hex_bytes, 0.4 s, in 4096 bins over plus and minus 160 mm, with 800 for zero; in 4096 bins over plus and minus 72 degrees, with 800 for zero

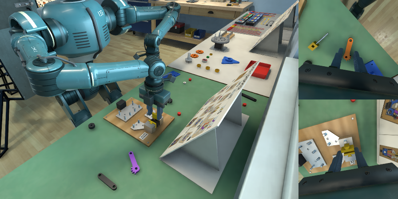R 11 459 500, 1 100 1, 78 0 -62, 35. L 10 481 813, 0 100 0, 15 0 99, 30. Base. Camera 1352, -1 61 79, 100 2 0

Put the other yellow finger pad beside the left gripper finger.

7F380F7C17F580C804CD5800800800800800800B9B800800800
